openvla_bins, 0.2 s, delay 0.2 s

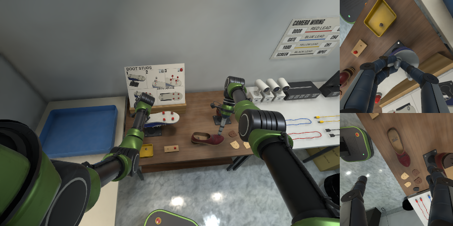R 292 51 904, 0 60 80, 28 -76 58, 126, tips 0 -75 146, 12 74 147, -12 74 147. L -168 42 1038, 4 64 77, -72 -52 46, 4, tips 0 16 145, 12 -8 146, -12 -2 144. Base. Camera 1817, 0 -60 -80

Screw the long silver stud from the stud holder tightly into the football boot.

128 128 128 128 128 128 255 128 128 128 128 128 128 128 128 128 128 128 128 128 128 128 0 128 128 128 128 128 128 128 128 128 128 128 128
